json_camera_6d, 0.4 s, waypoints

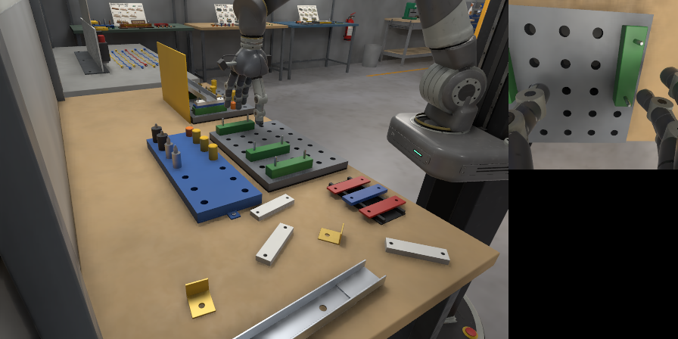R -17 -185 958, -5 85 52, -50 -47 72, 104, tips 0 -64 182, 30 83 180, 0 63 183, -30 88 179. Base. Camera 1282, 3 -87 -48
{"arm": {"position": [-0.017, -0.185, 0.958], "rotation": [-0.862, 0.223, -0.455, -0.504, -0.470, 0.725], "gripper": 0.104, "thumb": [0.000, -0.064, 0.182], "index": [0.030, 0.083, 0.180], "middle": [0.000, 0.063, 0.183], "ring": [-0.030, 0.088, 0.179]}, "base": [0.000, 0.000, 0.000]}

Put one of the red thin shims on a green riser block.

{"arm": {"position": [-0.017, -0.185, 0.959], "rotation": [-0.862, 0.227, -0.454, -0.505, -0.467, 0.725], "gripper": 0.152, "thumb": [0.000, -0.094, 0.175], "index": [0.030, 0.124, 0.158], "middle": [0.000, 0.090, 0.178], "ring": [-0.030, 0.124, 0.157]}, "base": [0.000, 0.000, 0.000]}
